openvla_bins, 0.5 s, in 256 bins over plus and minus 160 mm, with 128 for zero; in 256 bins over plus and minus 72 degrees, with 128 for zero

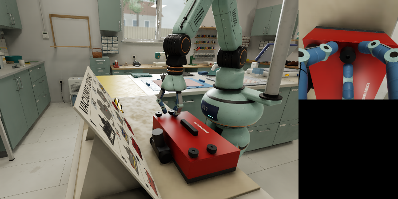R 92 45 637, -2 94 33, 99 7 -12, 37, tips 0 -27 147, 23 13 147, -23 13 146. Base. Camera 353, 2 -94 -33

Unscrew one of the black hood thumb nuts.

128 128 127 126 226 162 65 128 129 128 128 128 128 128 128 128 128 128 128
